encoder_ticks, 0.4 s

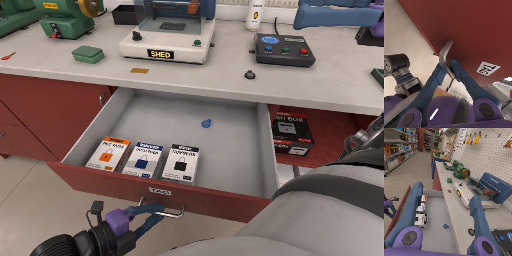R joints 2 41 77 142 -69 87 -1, 280 -382 441, 85 51 -7, 52 -86 1, 100. L joints 32 35 -78 122 -135 32 -77, 285 -62 39, 8 -88 -47, 40 -40 82, 8. Torso joints 155. Camera 105 -45 525, 56 -38 -74, -57 -82 0
2071,2513,2919,3664,1260,3035,2042,100,2409,2450,1157,3438,516,2406,1171,8,155

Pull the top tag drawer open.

2071,2514,2920,3665,1260,3035,2043,100,2507,2486,1065,3419,738,2315,1024,0,155
